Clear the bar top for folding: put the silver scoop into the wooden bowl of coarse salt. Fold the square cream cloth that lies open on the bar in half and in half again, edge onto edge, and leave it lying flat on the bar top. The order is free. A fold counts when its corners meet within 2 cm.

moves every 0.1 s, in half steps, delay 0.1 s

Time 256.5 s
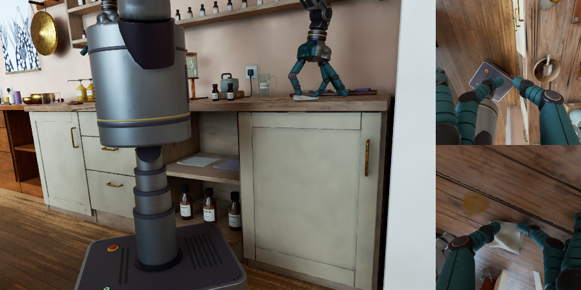C512 R606523613484599504598516487040t500466731i537660710m500534733r463661710e546373555 L361463681500600500561500579022t500527732i537340710m500476734r463336707e436303643

R497482497t500503500i500490507m500498501r500490508
R497480497t500500501i500489507m500502502r500490507
R499480496i500489507m500503501r500490507
R502478498t500490502i500518487m500509502r500516487
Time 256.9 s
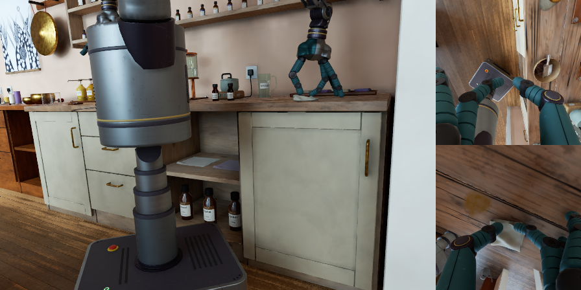C512 R605521613484599504598516487027t500471730i537646720m500527733r463648720e545371555 L361463681500600500561500579022t500527732i537340710m500476734r463336707e436303643

R500476498r500519486
R498482498r500517487
hold
Rt500498500
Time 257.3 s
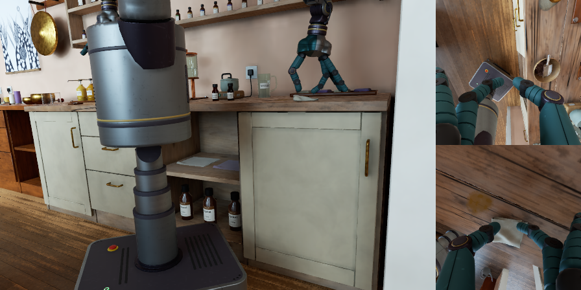C512 R606517613484599504598516487044t500463732i537662708m500535735r463663708e544368554 L361463681500600500561500579022t500527732i537340710m500476734r463336707e436303643

hold
R497490497t500494500m500506500
R497480497t500489500m500512500
R496476493499500496500t500484500m500516500
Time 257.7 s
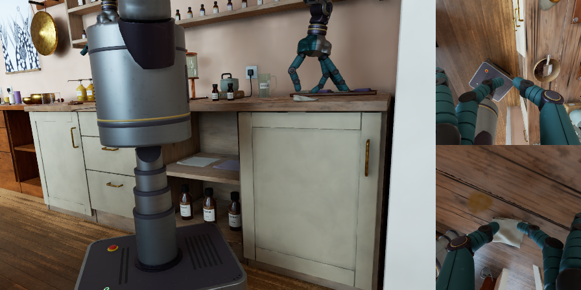C512 R605517613484599504598516487048t500460732i537663708m500537735r463664707e544368554 L362463681500600500561500579022t500527732i537340710m500476734r463336707e436303643

R495478487499500494500t500485500m500514500
R492486483498500492500
R493490479498500490500
R493492479498500490500
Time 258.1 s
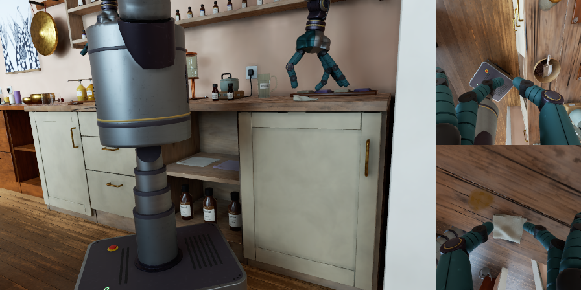C512 R605513611488599503598512486081t500444732i537663708m500553735r463664707e542362553 L361463681500600500561500579022t500527732i537340710m500476734r463336707e436303643

R491492479496500491500m500501500
R491494479496500491500
R492494481496500491500
R495494485496500493500
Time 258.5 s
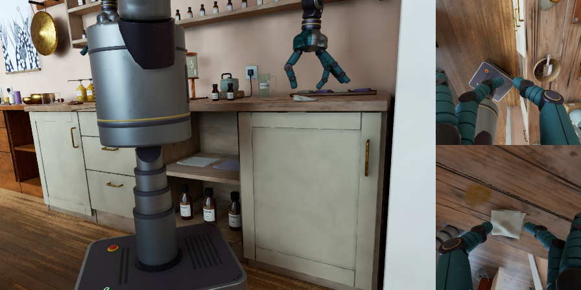C512 R604512606496600502599504486084t500442732i537663708m500555735r463664707e536354554 L361463681500600500561500579022t500527732i537340710m500476734r463336707e436303643

R495494487497500495500
R496496491
hold
hold
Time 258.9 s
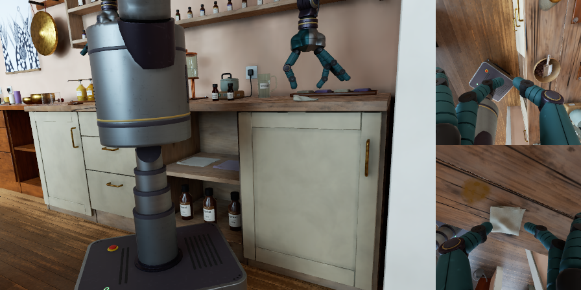C512 R603512604500600500599500486084t500442732i537663708m500555735r463664707e535352555 L361463681500600500561500579022t500527732i537340710m500476734r463336707e436303643

R502498502500502500500t500501500m500499500
R505500503500506500500t500507500m500493500
R507502505500508500500t500512500m500488500
R510502506500510500500t500512500m500488500
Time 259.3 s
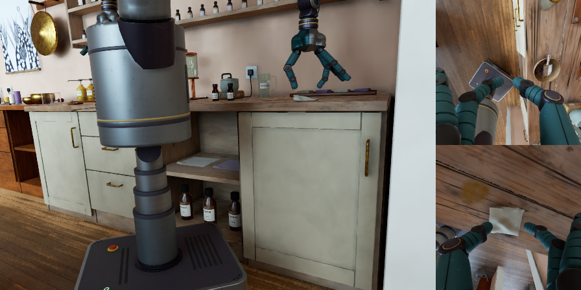C512 R604512605500600500599500483077t500445732i537663708m500551735r463664707e535353556 L361463681500600501561500579022t500527732i537340710m500476734r463336707e436303643

R511502506502510500500t500512500m500488500
R511502504502510500500t500513500m500488500
R511502504500510500500t500513500m500488500
R511502506500510500500t500513500m500488500
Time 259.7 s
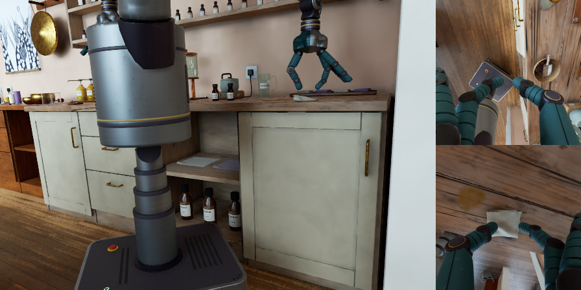C512 R607513607499600500597501476047t500461732i537663708m500536735r463664707e536357557 L361463681500600500561500579022t500527732i537340710m500476734r463336707e436303643

R512502508502510500500t500513500m500488500
R511500506502510500500t500504499i500501499m500495499r500499501
R510502506502510500500t500512496i500498502m500482494r500495504
R510502508500510500500t500504500i500502498m500497500r500500499
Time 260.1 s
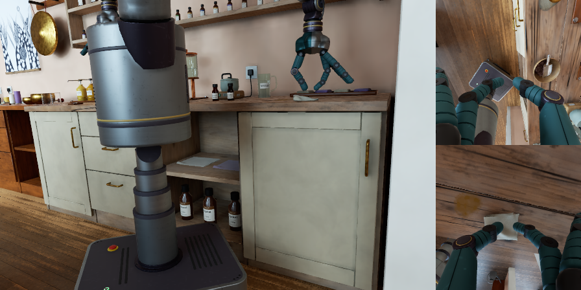C512 R610514609499600500595502468023t500472732i537662708m500524734r463664707e537360559 L361463681500600500561500579022t500527732i537340710m500476734r463336707e436303643

R510502506500510500500t500508498i500500499m500489497r500498502
R510500506502510500500t500498502i500503497m500505503r500504497
R509504504502508500500t500503499i500503498m500496499r500500501
R507504503502506500500t500498501i500506494m500506502r500501499
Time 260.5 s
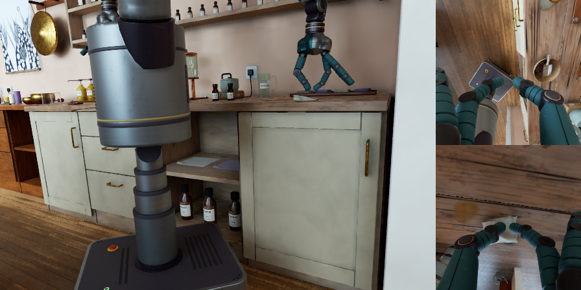C512 R612516610498600501592502461008t500479730i537658712m500515732r463663708e538363560 L361463681500600500561500579022t500527732i537340710m500476734r463336707e436303643

R504506501500504500500
R504504501500504500500t500498501
R502506500m500502501
R500506498
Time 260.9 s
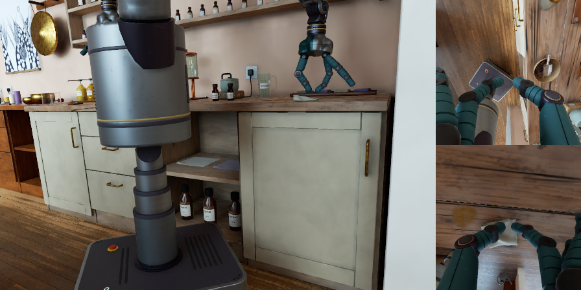C512 R613517611497600501590503458014t500477731i537664707m500520734r463664707e539366561 L361463681500600500561500579022t500527732i537340710m500476734r463336707e436303643

R500506498502500498500
R500506498
R497506497
R497506497
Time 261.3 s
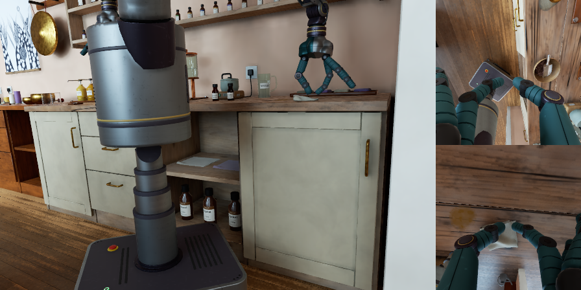C512 R613520612498600501590502457016t500477732i537664706m500521735r463664707e539367561 L361463681500600500561500579022t500527732i537340710m500476734r463336707e436303643

R500506498
R500506498
hold
hold
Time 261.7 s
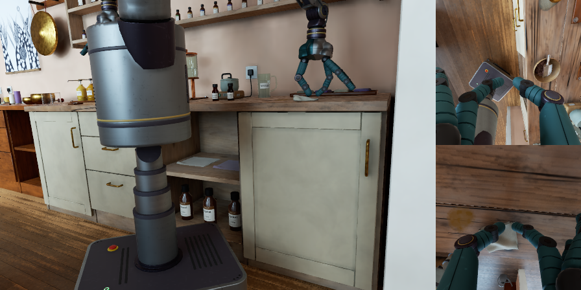C512 R614522612498600501590502457016t500477732i537664706m500521735r463664707e540369561 L361463681500600500561500579022t500527732i537340710m500476734r463336707e436303643

hold
Rt500501500m500498500
R498502498500502500500t500503499i500498502m500494498r500498501
R496506501t500501500i500500501m500499500r500500499
R496510501t500504499i500498502m500494498r500498501
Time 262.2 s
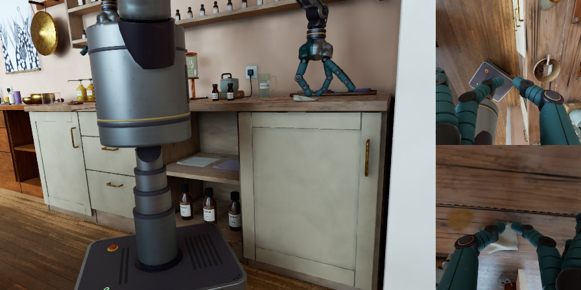C512 R613523612498600501590502456011t500478731i537663707m500518734r463662708e540369562 L361463681500600500561500579022t500527732i537340710m500476734r463336707e436303643

R498510498t500500501i500501500m500502501r500502498
R497508497r500502499
R499504496
Rm500504502
